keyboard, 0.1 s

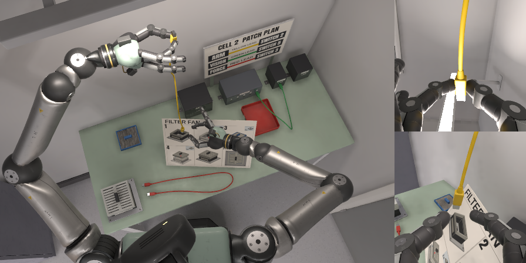R -57 1306 456, -88 30 36, 33 -16 93, 24, tips 0 -22 145, 23 102 129, 0 20 147, -23 100 131. L -92 723 505, 94 9 33, -33 -1 94, 9, tips 0 15 145, 23 -76 146, 0 -12 146, -23 -77 146. Base. Camera 1620, -3 94 33, 100 3 0

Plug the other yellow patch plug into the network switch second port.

R> a4 w1 x1 L> x9
